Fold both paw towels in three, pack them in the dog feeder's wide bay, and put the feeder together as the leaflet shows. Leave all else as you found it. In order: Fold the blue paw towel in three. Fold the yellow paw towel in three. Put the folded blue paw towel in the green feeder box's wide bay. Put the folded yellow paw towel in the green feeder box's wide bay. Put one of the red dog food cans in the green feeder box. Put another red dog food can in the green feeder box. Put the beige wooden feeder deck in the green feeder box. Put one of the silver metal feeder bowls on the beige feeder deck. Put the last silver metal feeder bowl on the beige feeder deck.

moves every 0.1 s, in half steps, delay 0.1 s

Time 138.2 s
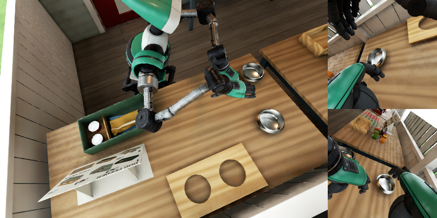C564 R559666347506599515599493510096t515464607i521630607m504630608r487631604l470624585e464666318 L561689367500600500422500563077t515500624i524407625m506407625r490460566l479461560e543649468

R535492541538498487500
R539486543544500485500
R541480541552504485500e502512502
R541474535558508485500e498514500
R545468527562510485500e498516500
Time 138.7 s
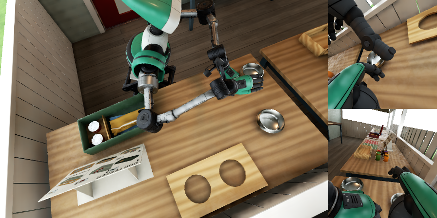C564 R570661360519580557597476501096t515464607i521630607m504630608r487631604l470624585e465669318 L561689367500600500422500563077t515500624i524407625m506407625r490460566l479461560e543649468

R548462515566514484500e496514500
R550460499572520486500e494514500
R550458479576526488500e498516502
R551462457580530490500
R552474433582534492500
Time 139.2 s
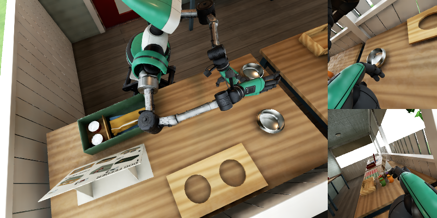C564 R585649359541526588591476465096t515464607i521630607m504630608r487631604l470624585e465673318 L561689367500600500422500563077t515500624i524407625m506407625r490460566l479461560e543649468

R550496407584540496500
R547524387582546500500
R539564375576554504500
R525602367570560510500
R507632360568564516500
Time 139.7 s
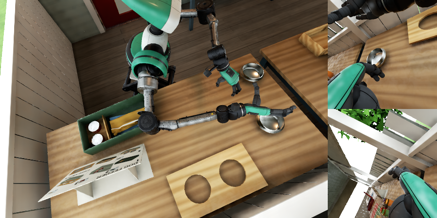C564 R597658328576471558564517425096t515464607i521630607m504630608r487631604l470624585e462678318 L561689367500600500422500563077t515500624i524407625m506407625r490460566l479461560e543649468

R485630352570568514500
R464596343578574506500
R448548343588576494500
R441514361592572482500
R440504391593566478500
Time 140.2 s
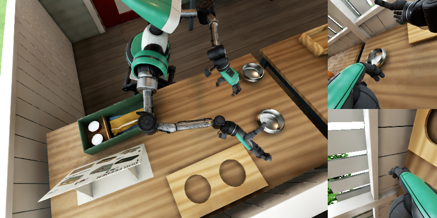C564 R590678288589459482518570431096t515464607i521630607m504630608r487631604l470624585e461679318 L561689366500600500422500563077t515500624i524407625m506407625r490460566l479461560e543649468

R440512419593560478500
R439522447590554482500
R441528471588550484500
R442530487588548484500
R438528489590552482500
